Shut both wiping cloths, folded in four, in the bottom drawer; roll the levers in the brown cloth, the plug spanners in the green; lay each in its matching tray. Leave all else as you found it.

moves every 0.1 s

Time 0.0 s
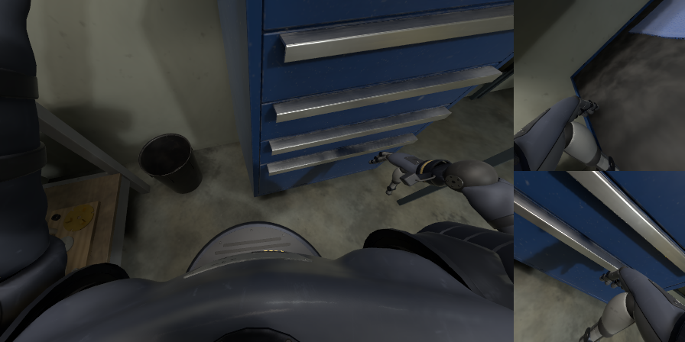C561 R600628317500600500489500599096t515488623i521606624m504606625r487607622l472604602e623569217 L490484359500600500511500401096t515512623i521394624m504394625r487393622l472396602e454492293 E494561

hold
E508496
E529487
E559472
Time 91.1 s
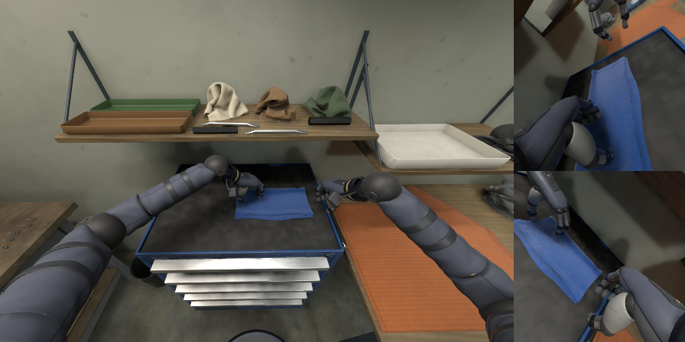C541 R553617342499600503471497596037t515521624i521573626m504573625r487573622l472575609e612598263 L489631361501600501409502459057t515489624i521418625m504417625r487416622l473414609e405589301 E500541

R502499492499500499500 L514501503500513500500
R503499493 L514501502500513500500
R503498493499500500500 L515501502500513500500
R502498492499500500500 L516502502500513501500
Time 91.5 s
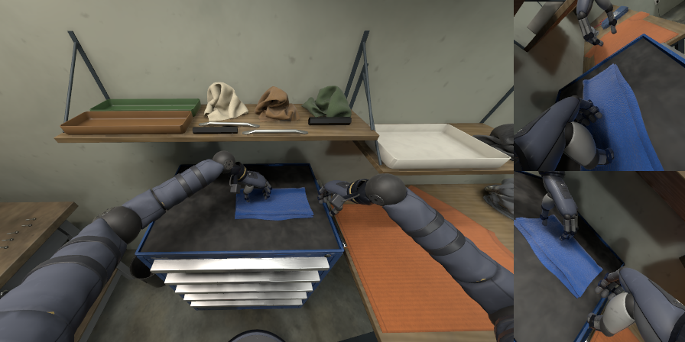C541 R554616339500600502471498596037t515521624i521573626m504573625r487573622l472575609e614597261 L495632362501600501403501478057t515489624i521418625m504417625r487416622l473414609e413588305 E500541

R501498492 L518502502499513501500
R501499493499500500500 L519503502499513501500
R502499494 L519503502500511500500
R502499494499500499500 L519504501500508500500
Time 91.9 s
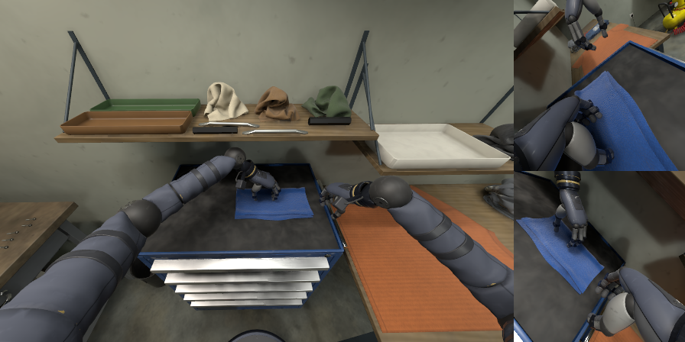C541 R554616336500600501471499596037t515521624i521573626m504573625r487573622l472575609e615596259 L502633362500600500400500495057t515489624i521418625m504417625r487416622l473414609e424587308 E500541

R501499495 L518505501500504500500
R500499496 L515505500
L509504500
R500500499
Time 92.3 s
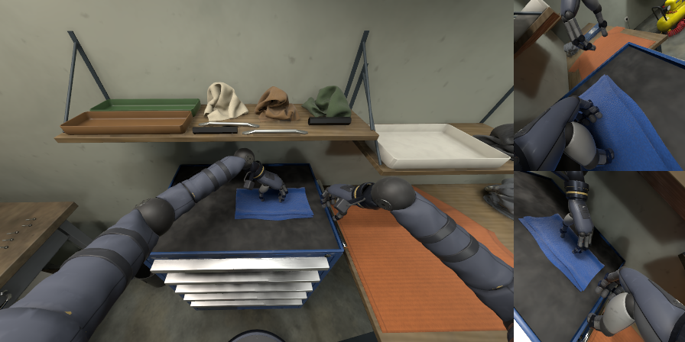C541 R555615334501600500471500596037t515521624i521573626m504573625r487573622l472575609e616595258 L510635363500600500400500500057t515489624i521418625m504417625r487416622l473414609e431587309 E500541

hold
hold
hold
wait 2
L500502500
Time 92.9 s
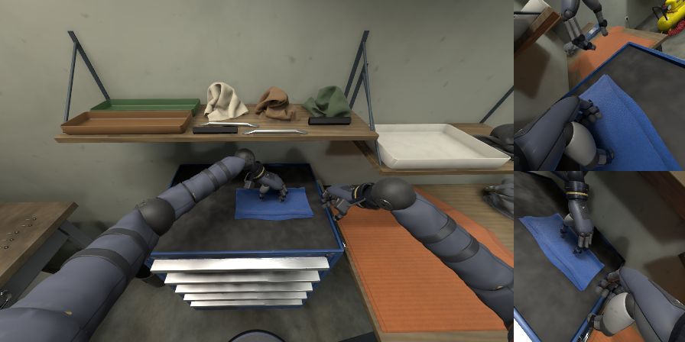C541 R555615334501600500471500596037t515521624i521573626m504573625r487573622l472575609e616595258 L510635363500600500400500500057t515489624i521417625m504417625r487416622l473414609e431587309 E500541

L500503500
L500503500
L500503500
L500504500
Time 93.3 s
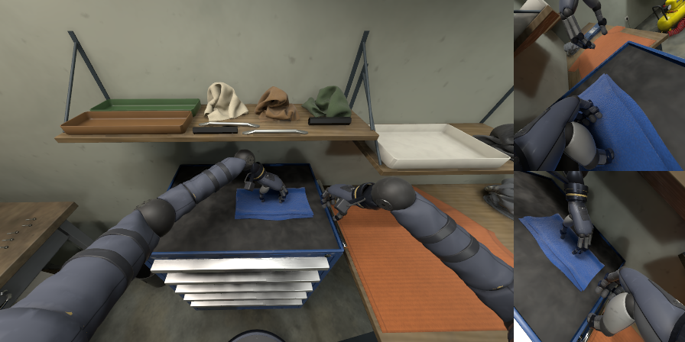C541 R555615334501600500471500596037t515521624i521573626m504573625r487573622l472575609e616595258 L510636363500600500400500500057t515489624i521418625m504417625r487416622l473414609e432588309 E500541

hold
L499503500
hold
L500504500
hold
Li500499501
hold
Lm501499501
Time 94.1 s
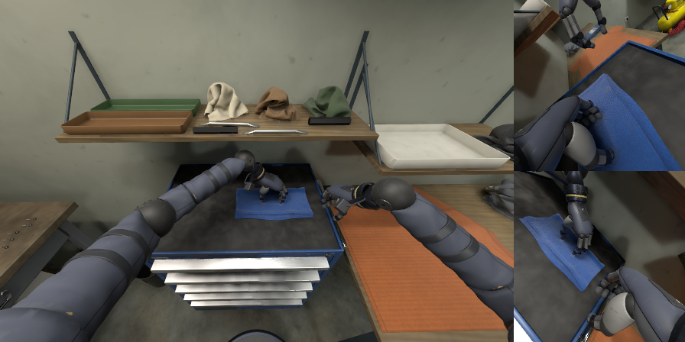C541 R555615334501600500471500596037t515521624i521573626m504573625r487573622l472575609e616595259 L510636363501600500400501500057t515490624i521418626m504418625r487416622l473414609e432588309 E500541

Li500498500
Lt500494500i500504499m500505500r500505500l500504500
hold
Li500505500m500505500r500505500l500504500
Lt500495500i500505500m500505500r500505500l500504500
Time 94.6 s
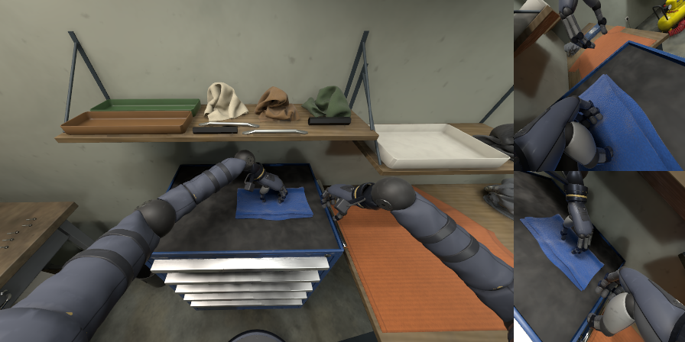C541 R555615334501600500471500596037t515521624i521573626m504573625r487573622l472575609e616595259 L510636363501600500400501500049t515486624i521422625m504422625r487421622l473419609e432588309 E500541

Li500505500r500505500l500504500
Lt500496500i500505500m500505500r500505500l500504500
Lt500496500i500505500m500504500r500505500l500504500
Lt500495500m500504500r500505500l500504500
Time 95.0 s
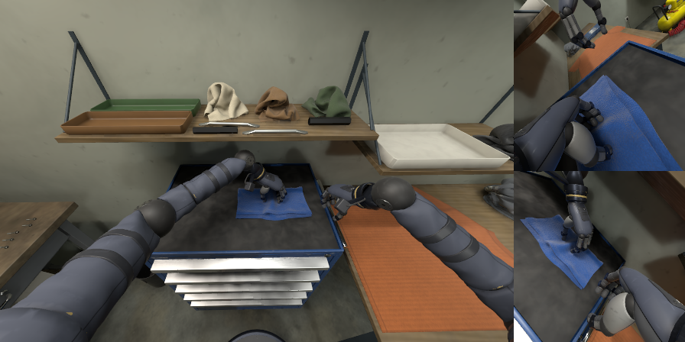C541 R555615334501600500471500596037t515521624i521573626m504573625r487573622l472575609e616595259 L510636363500600500400500500041t515483624i521427625m504427625r487428622l473424609e432588309 E500541

Li500505500m500504500r500505500l500504500
Lt500495500i500505500m500504500r500505500l500504500
Lt500495500i500505500m500504501r500505500l500504500
Lt500495500i500505500m500504501r500505500l500504500
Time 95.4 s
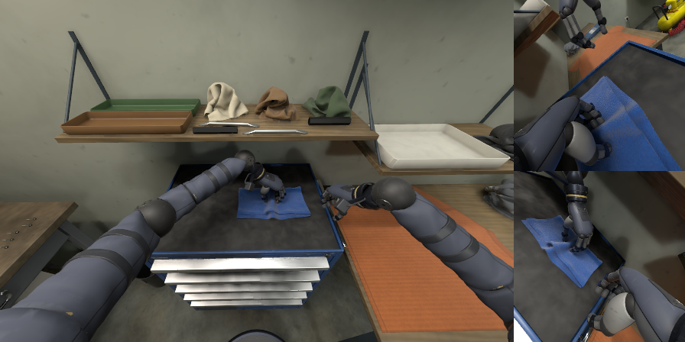C541 R555615334501600500471500596037t515521624i521573626m504573625r487573622l472575609e616595259 L510636363500600500400500500032t515479625i521432625m504432625r487434622l473429609e432588309 E500541

Lt500494500i500505500m500504500r500506500l500505500
Lt500494500i500505500m500505500r500506500l500505500
Lt501494500i500505500m500505500r500506500l500505500
Lt501494500i500505500m500504500r500506500l500506500
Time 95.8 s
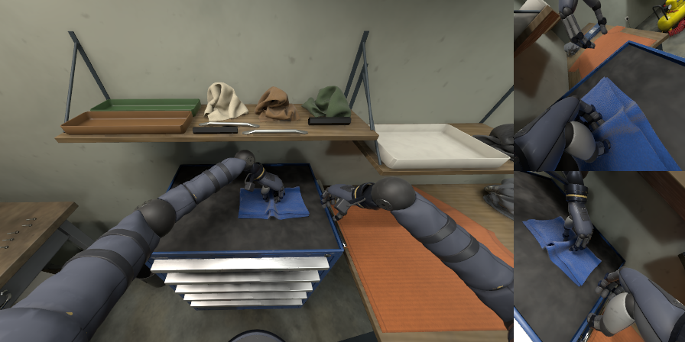C541 R555615334501600500471500596037t515521624i521573626m504573625r487573622l472575609e616595259 L510636363500600500400500500021t515474625i521437626m504438625r487441622l472436609e432588309 E500541

Lt501494500i500506500m500505500r500506500l500506500
Lt500494500i500506500r500506500l500506500
Lt500493500i500506500m500504501r500506499l500506500
Lt500492499i500507499m500504500r500506499l500506500
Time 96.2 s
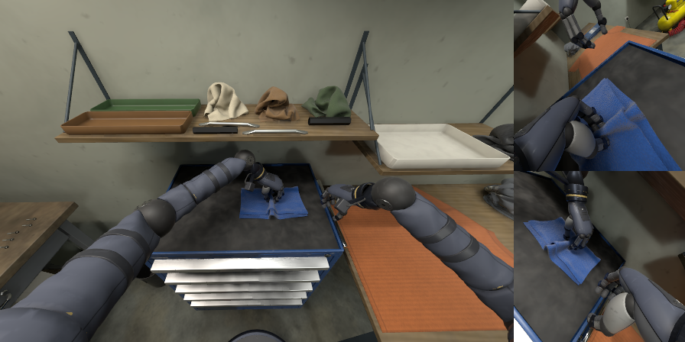C541 R555615334501600500471500596037t515521624i521573626m504573625r487573622l472575609e616595259 L510636363500600500400500500012t515469625i521443626m504443626r487448622l472444610e432588309 E500541

Lt500491499i500507499m500505500r500506500l500506500
Lt500496499i500508499m500506500l500506500
Li500502499
Li500502499m500506499
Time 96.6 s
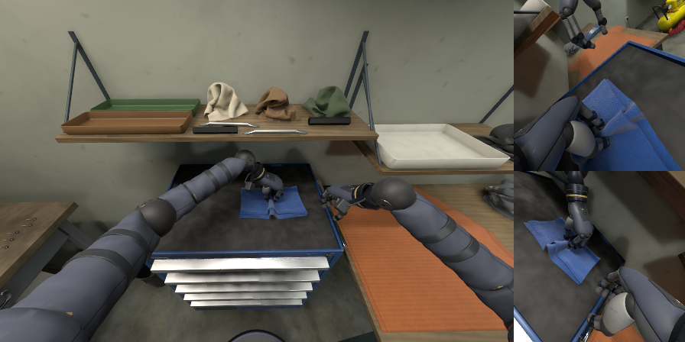C541 R555615334501600500471500596037t515521624i521573626m504573625r487573622l472575609e616595259 L510636363500600500400500500008t515470626i521447626m504447626r487453622l472450610e432588309 E500541

Lt500492499i500504499m500502499
Lt501487497i500507498m500503498
L497502495t502480494i499510496m500504497
L497499490t503473491i498514495m500507497
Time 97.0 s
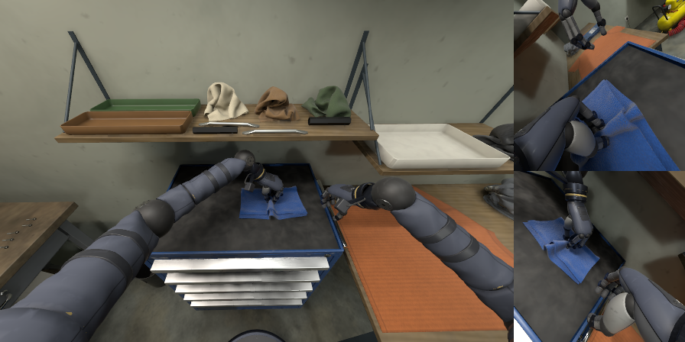C541 R555615334501600500471500596037t515521624i521573626m504573625r487573622l472575609e616595258 L510636362500600500400500500006t515468625i521448626m504447626r487453622l472450610e431588309 E500541

L498495484t503472490i498515494
L498489479500501501500m501508497
L498484475
L498482473
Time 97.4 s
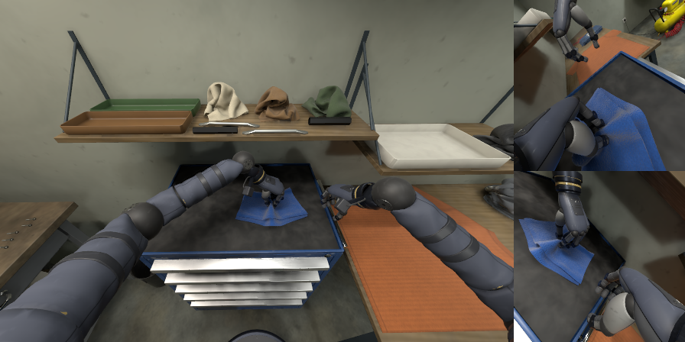C541 R555615334501600500471500596037t515521624i521573626m504573625r487573622l472575609e616595258 L509631352499600501400499501005t515467625i522448626m504447626r487453622l472450610e424589307 E500541

L496481474
L495479477
L494477479i498516493
L492476480
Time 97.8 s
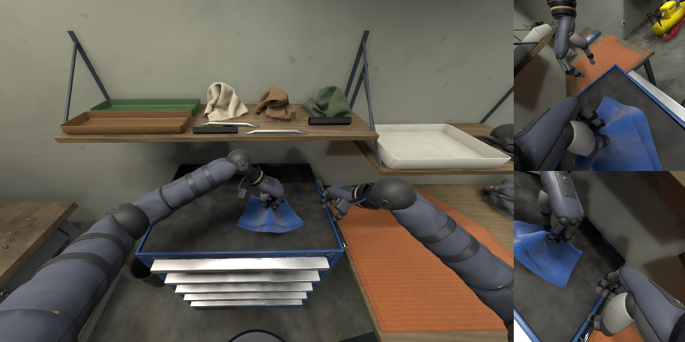C541 R555615334501600500471500596037t515521624i521573626m504573625r487573622l472575609e616595258 L507622342499600500400499501005t515467625i523448626m504447626r487453622l472450610e417588306 E500541

L489475482
L486474485t502473490i496515494
L483474487e480488498
L480476489
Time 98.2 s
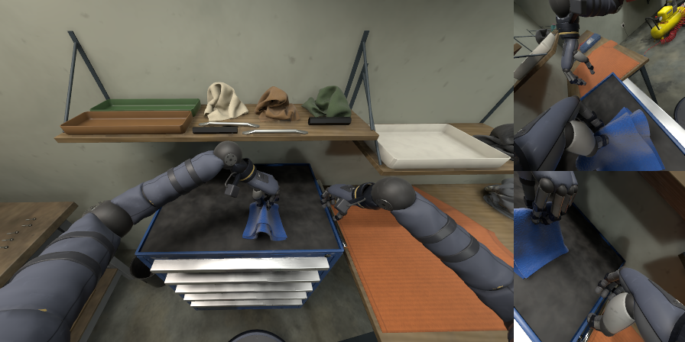C541 R555615334501600500471500596037t515521624i521573626m504573625r487573622l472575609e616595258 L500610336499600501400499501004t514467625i519447626m504448626r487453622l472450610e409584305 E500541

L478477492i500517493
L476479494m501508496
L476482496
L477484498
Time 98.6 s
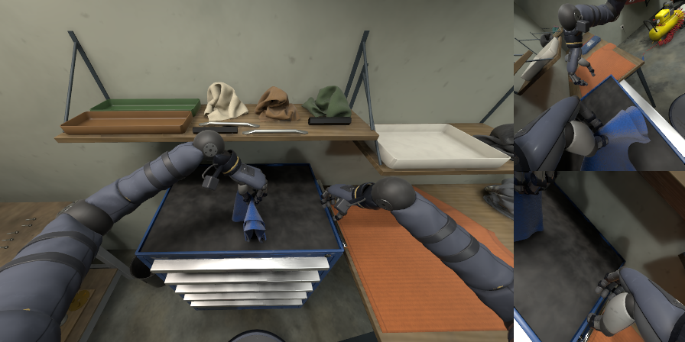C541 R555615334501600500471500596037t515521624i521573626m504573625r487573622l472575609e616595258 L490602334499600500400499501004t513467625i517447626m504448626r487453622l472450610e401580303 E500541

L480487500
L484491501
L491495501
hold
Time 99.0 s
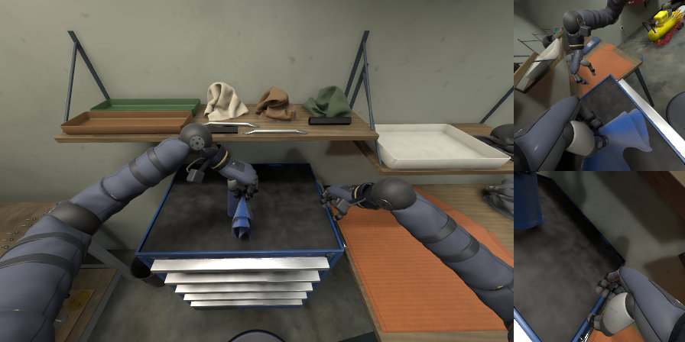C541 R555615334501600500471500596037t515521624i521573626m504573625r487573622l472575609e616595258 L485599334500600500400500501004t513467625i517447626m504448626r487453622l472450610e396578301 E500541

L500500500
hold
hold
hold
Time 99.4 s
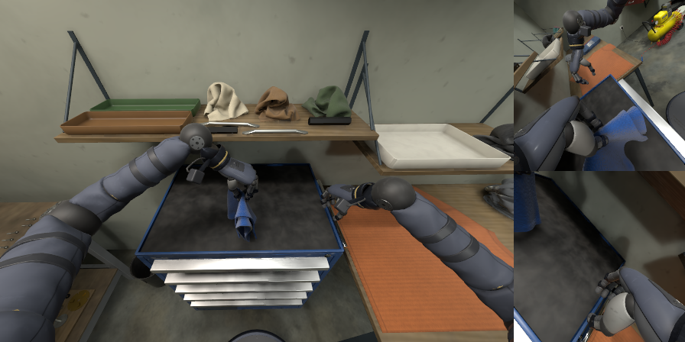C541 R555615334501600500471500596037t515521624i521573626m504573625r487573622l472575609e616595258 L484599334499600500400499501004t513467625i517447626m504448626r487453622l472450610e396578301 E500541

hold
hold
hold
hold
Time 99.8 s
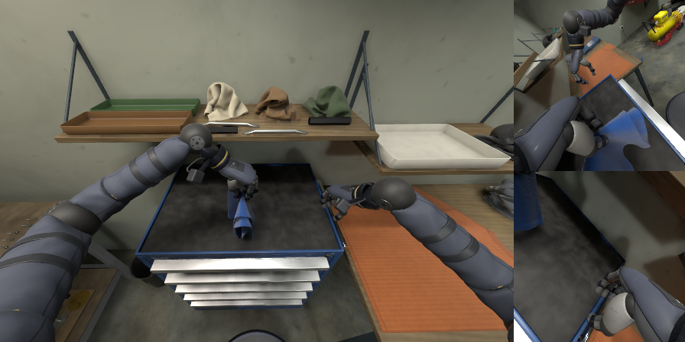C541 R555615334501600500471500596037t515521624i521573626m504573625r487573622l472575609e616595258 L484599334499600500400499501004t513467625i517447626m504448626r487453622l472450610e396578301 E500541

hold
hold
hold
hold
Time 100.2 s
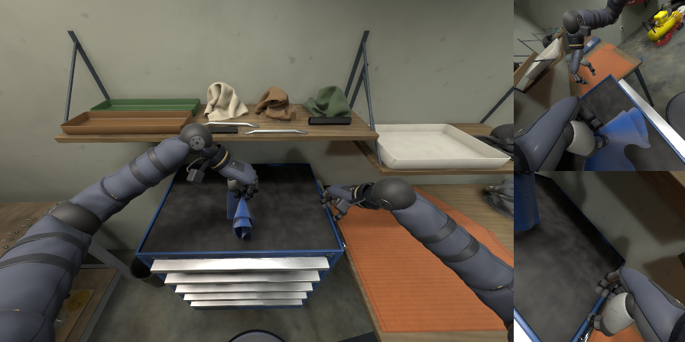C541 R555615334501600500471500596037t515521624i521573626m504573625r487573622l472575609e616595258 L484599334499600500400499501004t513467625i517447626m504448626r487453622l472450610e396578301 E500541

hold
hold
hold
hold
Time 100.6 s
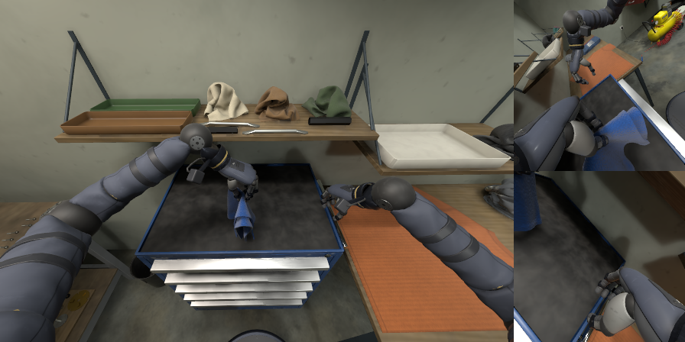C541 R555615334501600500471500596037t515521624i521573626m504573625r487573622l472575609e616595258 L484599334499600500400499501004t513467625i517447626m504448626r487453622l472450610e396578301 E500541

L493501500500500499500
L486502500500500498500
L480503501500499497500
L476503501500500496500
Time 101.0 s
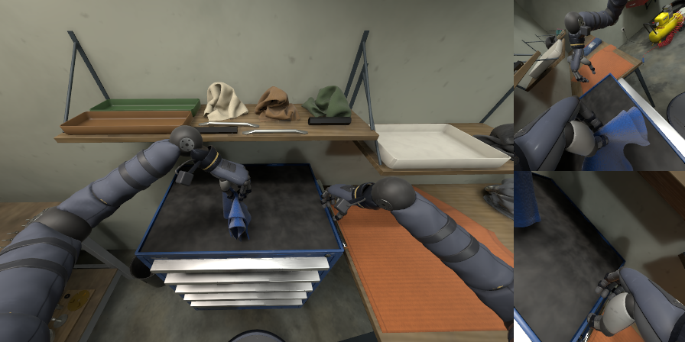C541 R555615334501600500471500596037t515521624i521573626m504573625r487573622l472575609e616595258 L478600334503600500400503500004t513467625i517447626m504448626r487453622l472450610e392579298 E500541

L471505501500500496500
L468507502500500495500
L467509502500500494500
L468511502499500494500
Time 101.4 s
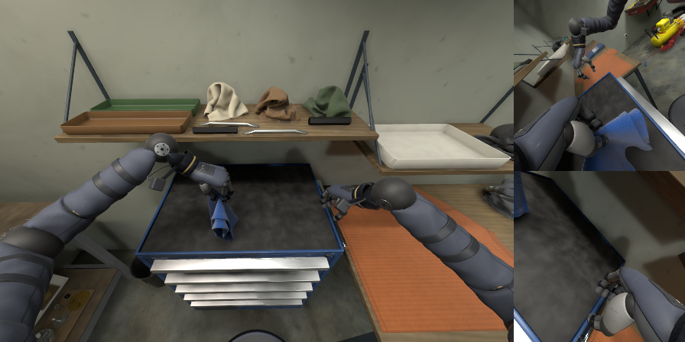C541 R555615334501600500471500596037t515521624i521573626m504573625r487573622l472575609e616595258 L465603335511599500401511501004t513467625i517447626m504447626r487453622l472450610e382581289 E500541

L468513502499499494500
L469516503500499493500e481501476
L471518503500500493500e484503477
L472519503500500493500
